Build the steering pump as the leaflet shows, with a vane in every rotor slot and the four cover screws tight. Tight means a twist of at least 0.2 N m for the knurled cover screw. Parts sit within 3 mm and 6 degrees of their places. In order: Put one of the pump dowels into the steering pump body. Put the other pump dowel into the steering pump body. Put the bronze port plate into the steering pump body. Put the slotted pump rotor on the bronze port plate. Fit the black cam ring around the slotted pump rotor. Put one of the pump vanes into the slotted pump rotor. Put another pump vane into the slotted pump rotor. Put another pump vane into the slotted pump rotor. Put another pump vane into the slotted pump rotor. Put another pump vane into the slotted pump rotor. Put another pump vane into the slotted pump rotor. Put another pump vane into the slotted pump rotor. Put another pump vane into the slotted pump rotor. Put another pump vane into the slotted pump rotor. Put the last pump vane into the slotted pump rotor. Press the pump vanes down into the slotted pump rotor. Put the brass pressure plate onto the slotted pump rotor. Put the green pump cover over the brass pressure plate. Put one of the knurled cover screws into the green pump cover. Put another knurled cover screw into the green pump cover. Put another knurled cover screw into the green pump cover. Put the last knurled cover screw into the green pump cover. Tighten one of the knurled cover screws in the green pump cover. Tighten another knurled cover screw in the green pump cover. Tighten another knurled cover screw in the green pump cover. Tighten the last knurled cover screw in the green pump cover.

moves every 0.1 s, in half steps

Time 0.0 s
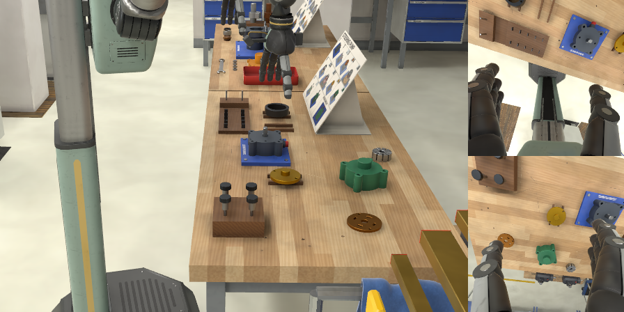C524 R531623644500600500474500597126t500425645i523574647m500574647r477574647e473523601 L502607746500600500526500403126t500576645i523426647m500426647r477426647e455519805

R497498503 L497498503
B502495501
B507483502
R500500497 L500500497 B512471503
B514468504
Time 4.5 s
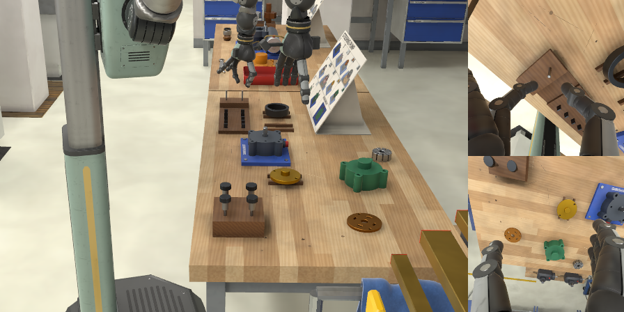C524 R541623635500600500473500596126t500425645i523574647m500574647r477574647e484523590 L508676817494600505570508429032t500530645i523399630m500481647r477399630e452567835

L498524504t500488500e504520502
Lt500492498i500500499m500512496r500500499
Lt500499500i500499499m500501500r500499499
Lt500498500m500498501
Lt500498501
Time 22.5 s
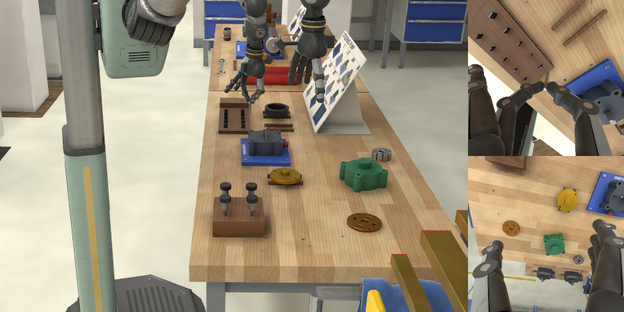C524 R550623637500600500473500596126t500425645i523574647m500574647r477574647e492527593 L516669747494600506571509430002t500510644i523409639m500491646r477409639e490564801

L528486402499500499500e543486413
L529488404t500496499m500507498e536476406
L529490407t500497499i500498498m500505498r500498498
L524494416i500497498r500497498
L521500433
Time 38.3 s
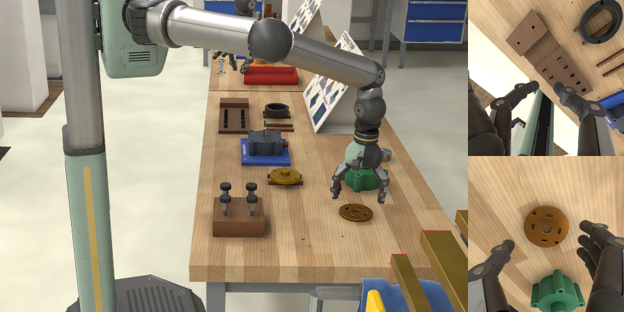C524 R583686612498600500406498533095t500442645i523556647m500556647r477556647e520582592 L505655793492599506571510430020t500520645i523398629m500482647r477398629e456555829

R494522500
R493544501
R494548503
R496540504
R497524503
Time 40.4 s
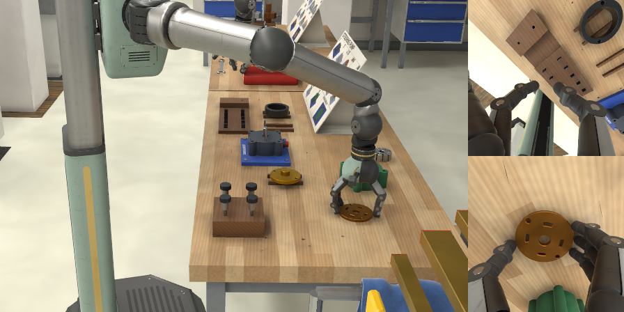C524 R582696612498600500406498533086t500445645i523544647m500550647r477542647e521587594 L505655793492599506571510430020t500520645i523398629m500482647r477398629e456555829

Ri500501500r500495500
Rt500510500i500497500m500498500r500498500
Rt500525499i500489500m500490500r500491499
Rt500537494i500482498m500483499r500483497
Rt500540492i500479497m500480498r500479496
Ri500478497m500479498r500479497
Rt500531493
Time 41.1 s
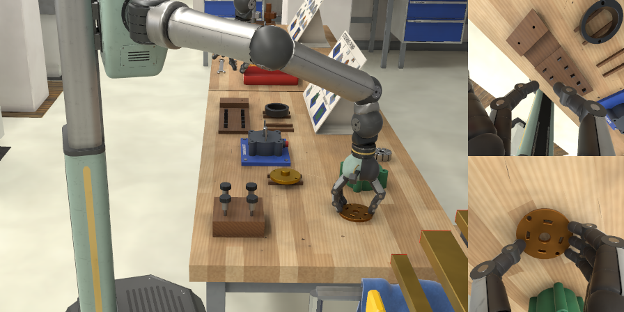C524 R583695613498600500406498533063t500460644i523539646m500541646r477536646e521587594 L504655793492600506571510430020t500520645i523398629m500482647r477398629e456555829

hold
Rt500529493i500481497
hold
Rt500531492i500480497m500484498r500482497
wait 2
R495506497
R495504497
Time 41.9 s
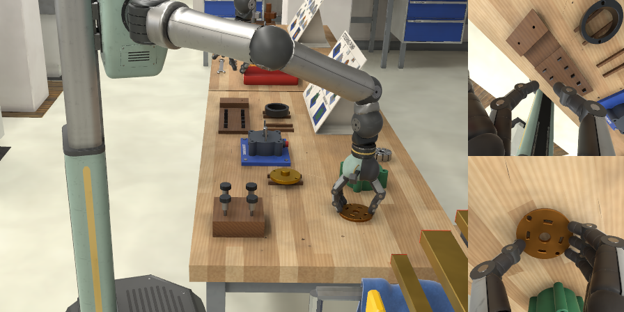C524 R583695613498600501406498533063t500460644i523539646m500542646r477536646e521587594 L505655793492599506571510430020t500520645i523398629m500482647r477398629e456555829

R495500497
R495498497
R496496498500500500500
R496490498
R497472500
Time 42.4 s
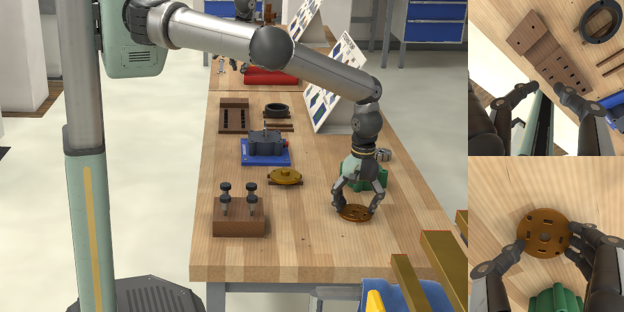C524 R582694612498600501406498533064t500460644i523539647m500542646r477536647e521586593 L505655793492599506571510430020t500520645i523398629m500482647r477398629e456555829

R499452501
R498446504
R497448503
R499466501
R499486501
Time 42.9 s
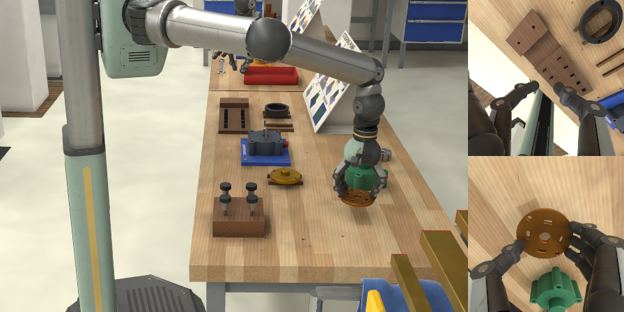C524 R582684612498600501406498533064t500460644i523539647m500542646r477536647e519581591 L505655793492599506571510430020t500520645i523398629m500482647r477398629e456555829

hold
hold
B501499501
B503492507
B509481517
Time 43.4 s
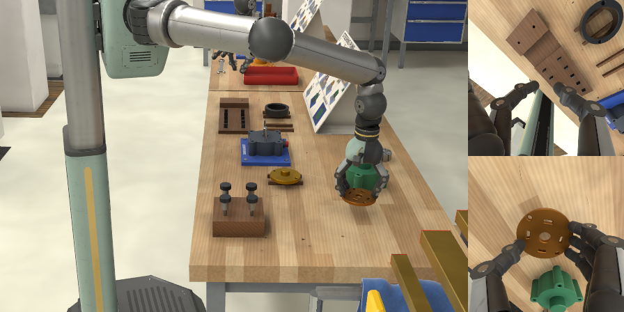C524 R585683614498600500405498532064t500460644i523539647m500542646r477536647e521581591 L504655793492600505572510431020t500520645i523398629m500482647r477398629e456555828

B515468530
B521457540
B524451545
B526449547
B525450547
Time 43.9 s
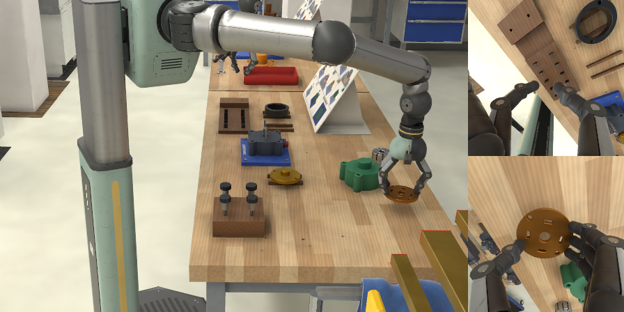C524 R616684621498600500401498516064t500460644i523539647m500542646r477536647e553582590 L508655785491599504582510444020t500520645i523398629m500482647r477398629e453555814

B521456542
B516465534
B511477523
B505490510
hold
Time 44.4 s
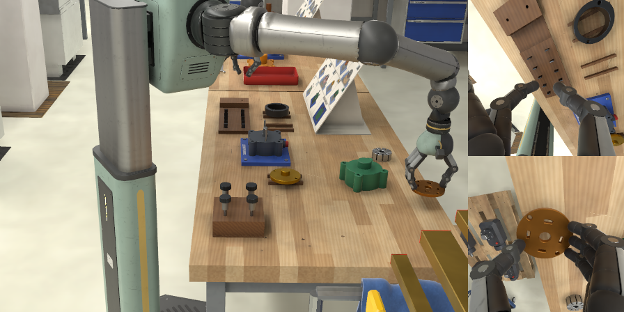C524 R632684628498600500400498507064t500460644i523540647m500542646r477536647e576581591 L509655782490599503587510451020t500520645i523398629m500482647r477398629e452555804

hold
hold
hold
hold
hold
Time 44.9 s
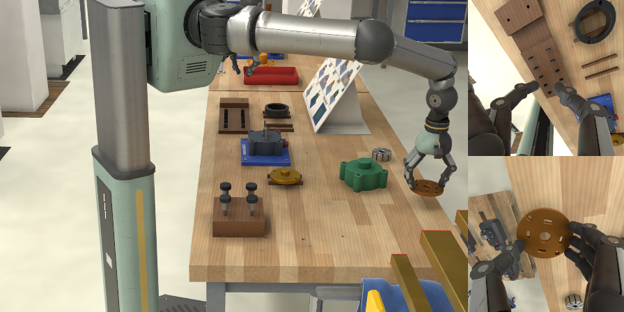C524 R631684628498600500400498507064t500460644i523540647m500542646r477536647e576581592 L509655782490599503587510451020t500520645i523398629m500482647r477398629e452555804

R497494500
hold
hold
R494480503
R490466507
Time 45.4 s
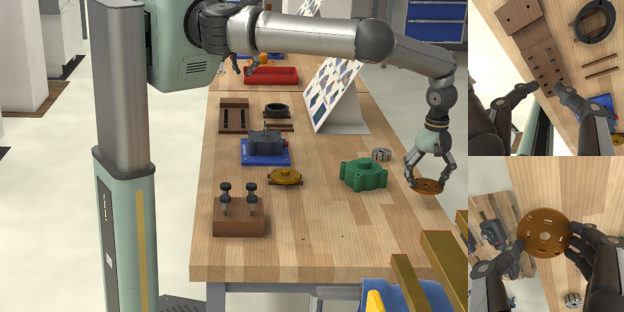C524 R631682629498600500400498507064t500460644i523540647m500542646r477536647e576581591 L509655782490599503587510451020t500520645i523398629m500482647r477398629e452555804

R474456516500504500500
R457456527500506500500
R444462540500506500500
R437470549500508500500
R432480550500508500500e500488503
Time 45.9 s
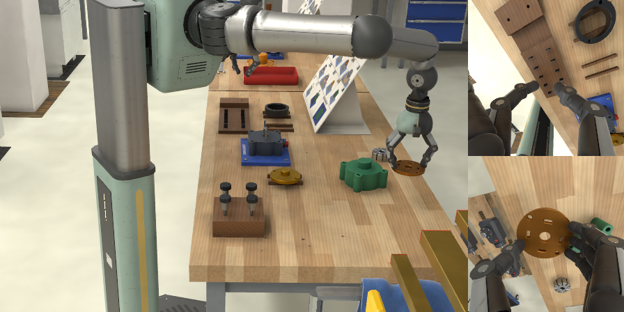C524 R618673639498600500401498513064t500460644i523540647m500542646r477536647e573578586 L509655782490599503587510451020t500520645i523398629m500482647r477398629e452555804

R432486550500508500500e502482509
R431488549500508500500e504484513
R430490547500508500500
R430490547501508501500
R432490547501508501500
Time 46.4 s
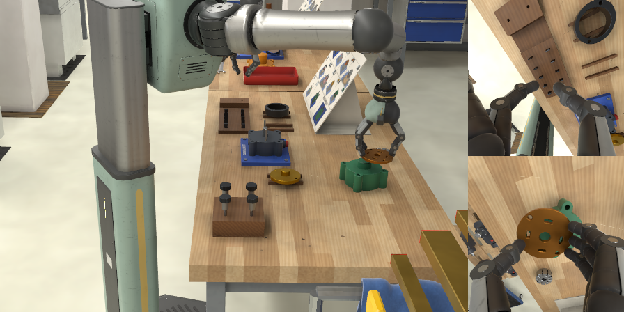C524 R600671652499600501402498521064t500460644i523540647m500542646r477536647e574575587 L509655782490599503587510451020t500520645i523398629m500482647r477398629e452555804

R434490549499508501500e512490532
R432488550499508501500e513478542
R429488553500508500500e512478537
R428490551501508501500e512488540
R430490547501508501500e512494543
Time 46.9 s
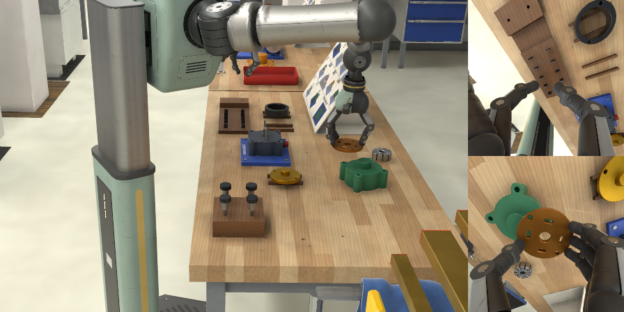C524 R581669666498600500404498529064t500460644i523540647m500542646r477536647e577571597 L509655782490599503587510451020t500520645i523398629m500482647r477398629e452554804

R431490546500508500500e512494549
R431490546500508500500e511496554
R432488547500508500500e510484559
R431490549501508501500e505474571
R431492549500508500500e505480571
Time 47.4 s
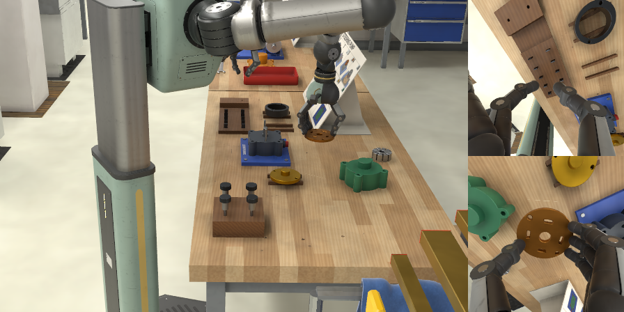C524 R563667680498600501407498537064t500460644i523540647m500542646r477536647e579567612 L509655782490599503587510451020t500520645i523398629m500482647r477398629e452555804

R431490549500508500500e503492572
R430490547501508501500e501496569
R431490549501508501500e498496572
R432490547500508500500e493498579
R432490547500508500500e489498580
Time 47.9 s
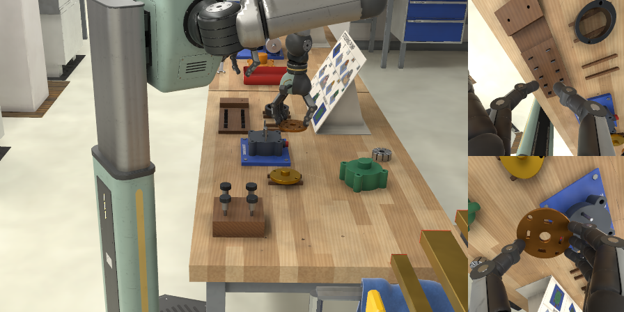C524 R544666694499600501410499544064t500460644i523540647m500542646r477536647e579566633 L509655782490599503587510451020t500520645i523398629m500482647r477398629e452554804

R432490547501508501500e483498577
R435490545501508501500e479490573
R443490541500506500500e472472571
R452496533500506500500e474480561
R462502523e482502546
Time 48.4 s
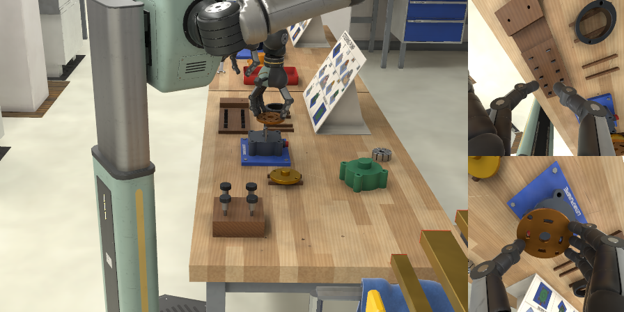C524 R529665706499600501413499550064t500460644i523540647m500542646r477536647e573562653 L508655782491600503587510451020t500520645i523398629m500482647r477398629e452555804

R479512513501502501500e490514528
R494520503e498514510
R499514496
hold
hold
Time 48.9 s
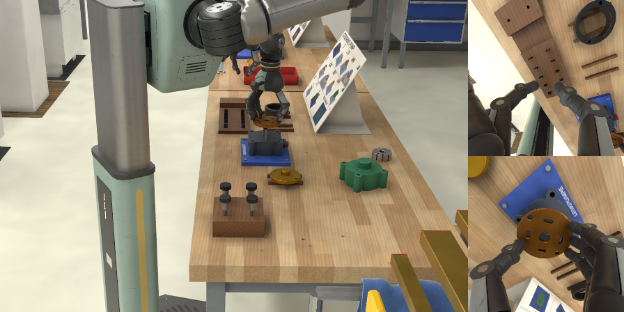C524 R527668707498600501414498550064t500460644i523540647m500542646r477536647e572564657 L509655782491599503587510451020t500520645i523398629m500482647r477398629e452555804

hold
R496496501499496499500
R493496504499494499500
hold
R497496497500498500500
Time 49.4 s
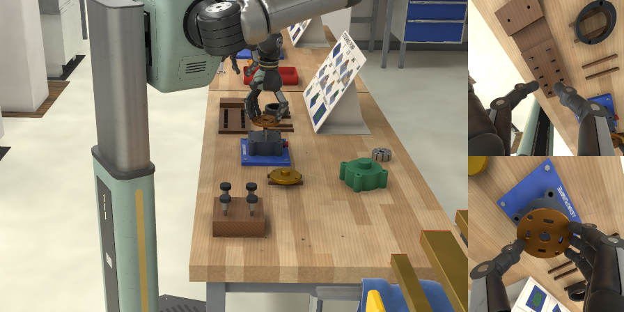C524 R526668708499600500412499548064t500460644i523540647m500542646r477536647e571564659 L509655783491600503587510451020t500520645i523398629m500482647r477398629e452555804

hold
hold
hold
R499498499
R499500499
R499502499
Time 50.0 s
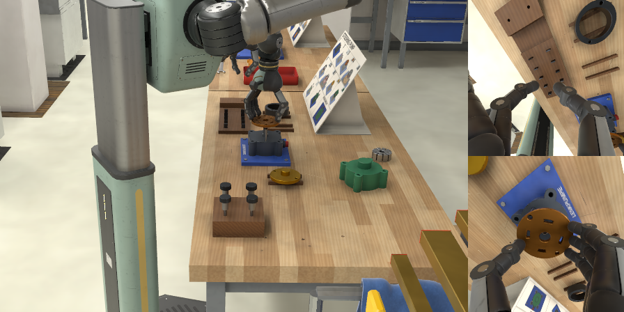C524 R526669708499600500412499547064t500460644i523540647m500542646r477536647e571564659 L509655782491600503587510451020t500520645i523398629m500482647r477398629e452555804

R500504497
R500506497
R500506497
R499506496
R499508496
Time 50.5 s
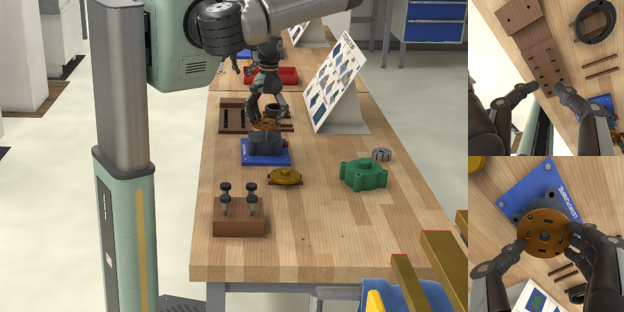C524 R527671708499600500412499547064t500460644i523540647m500542646r477536647e572566659 L509655782491600503587510451020t500520645i523398629m500482647r477398629e452555804

R499508496
R500506497
R500506497
R499508499
R497508497
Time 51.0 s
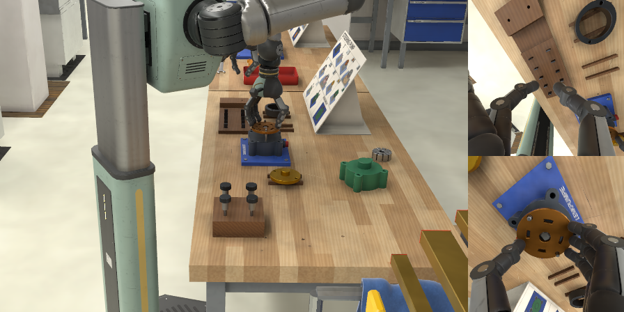C524 R527674708499600500412499547064t500460644i523540647m500542646r477536647e572568660 L509655782491600503587510451020t500520645i523398629m500482647r477398629e452555804

R499506496
R500508497
R499508499
R497508497
R499506496
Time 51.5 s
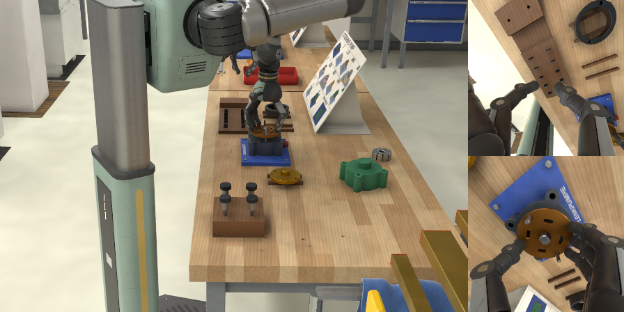C524 R526677708499600500412499547064t500460644i523540647m500542646r477536647e572571661 L509655782491600503587510451020t500520645i523398629m500482647r477398629e452555804

R499506496
R500506497
R500506497
R499504499
hold
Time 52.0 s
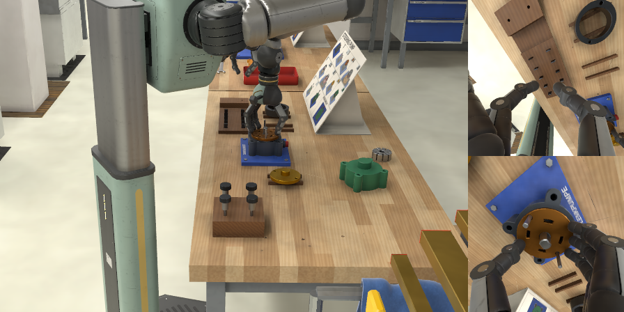C524 R527680708499600500412499547064t500460644i523540647m500542646r477536647e572573661 L509655782491600503587510451020t500520645i523398629m500482647r477398629e452555804

hold
R499496496
hold
R500500497t500529493i500483497m500486499r500485497
Rt500511499i500496500m500497500r500499500
Rt500490501i500511500m500510500r500515500
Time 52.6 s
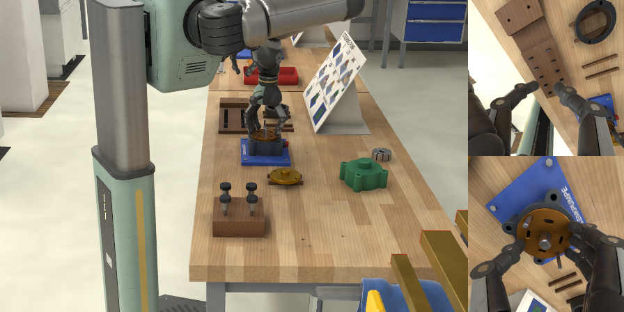C524 R527680708499600500412499547064t500460644i523540647m500542647r477536647e572573661 L508655782491600503587510451020t500520645i523398629m500482647r477398629e452555804

Rt500482501i500517500m500514500r500521500
Rt500479500i500518499m500516500r500520499
Rt500481498i500509499m500508499r500510499
Rt500492499m500503500
Rt500499500
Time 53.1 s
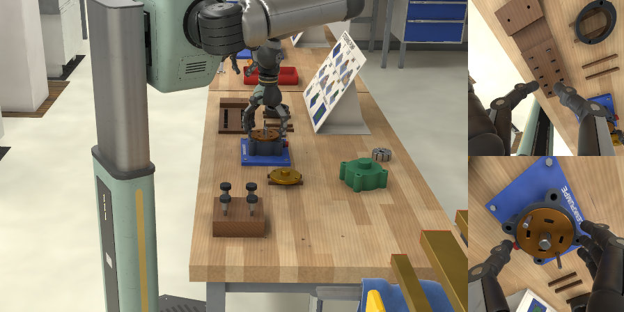C524 R527680708499600500412499547099t500439644i523557646m500557646r477556646e572573661 L509655782491600503587510451020t500520645i523398629m500482647r477398629e452555804

hold
Rt500502500m500499500
R497482497t500501500
R497454497
R507440496500498500500e498456486
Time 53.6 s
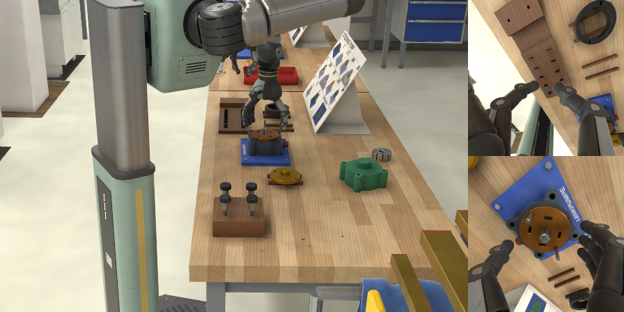C524 R527674708499600500412499547097t500442645i523557646m500556647r477556646e572570660 L509655782491600503587510451020t500520645i523398629m500482647r477398629e452555804

R526444496500494500500e503454473
R551462494500486500500
R583484493500478500500
R604502493500476500500
R611512492500474500500
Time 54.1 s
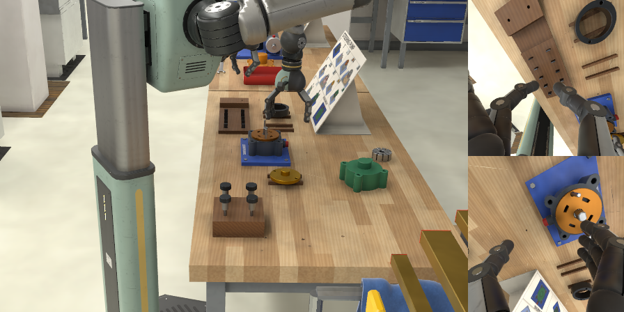C524 R547668707498600500405499531097t500442645i523557646m500556647r477557646e575563648 L509655782491600503587510451020t500520645i523398629m500482647r477398629e452555804

R610516490500472500500
R605516491500474500500e507500472
R605518491500474500500
R608518492500472497500
R607520490501474499500
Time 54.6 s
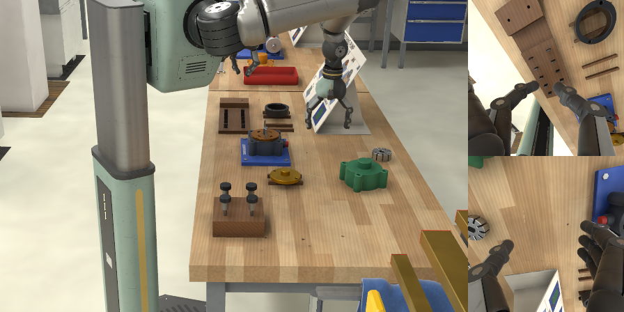C524 R577673704498600499400498506097t500442645i523557646m500556647r477557646e578564640 L509655782491600503587510451020t500520645i523398629m500482647r477398629e452555804

R604520490501474499500
R604520490501472499500
R603516488501472499500e504530510
R603516488501474499500e505544512
R603518488501474499500e500546527
